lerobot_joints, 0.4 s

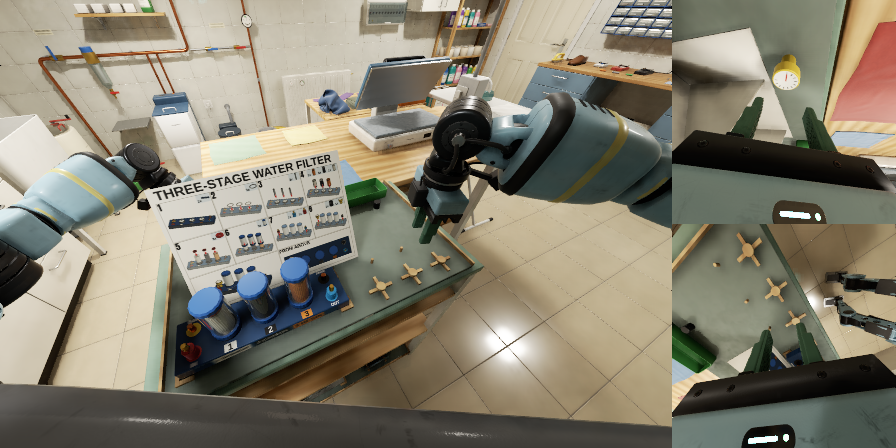R joints 113 36 -88 101 -85 94 149, 478 -156 1058, 0 0 -100, -99 -12 0, 34. L joints 92 47 -74 53 108 -83 96, 594 383 949, 4 -49 -87, 100 8 0, 56. Torso joints 471. Base. Head 3 45. Camera 151 5 1393, 71 4 -71, 5 -100 0
{"right_j1.pos": 113.2, "right_j2.pos": 35.9, "right_j3.pos": -87.6, "right_j4.pos": 101.2, "right_j5.pos": -84.7, "right_j6.pos": 94.4, "right_j7.pos": 148.9, "right_grip.pos": 31, "left_j1.pos": 92.0, "left_j2.pos": 47.3, "left_j3.pos": -73.6, "left_j4.pos": 52.8, "left_j5.pos": 108.1, "left_j6.pos": -83.3, "left_j7.pos": 96.2, "left_grip.pos": 51, "t1.pos": 471.1, "forward.pos": 0.0, "left.pos": 0.0, "turn_left.pos": 0.0, "pan.pos": 3.0, "tilt.pos": 44.9}

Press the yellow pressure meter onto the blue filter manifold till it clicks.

{"right_j1.pos": 113.2, "right_j2.pos": 35.9, "right_j3.pos": -87.6, "right_j4.pos": 101.2, "right_j5.pos": -84.7, "right_j6.pos": 94.4, "right_j7.pos": 148.9, "right_grip.pos": 31, "left_j1.pos": 89.6, "left_j2.pos": 47.9, "left_j3.pos": -73.0, "left_j4.pos": 51.8, "left_j5.pos": 108.4, "left_j6.pos": -81.9, "left_j7.pos": 94.2, "left_grip.pos": 51, "t1.pos": 471.2, "forward.pos": 0.1, "left.pos": 0.0, "turn_left.pos": 0.0, "pan.pos": 3.0, "tilt.pos": 44.9}
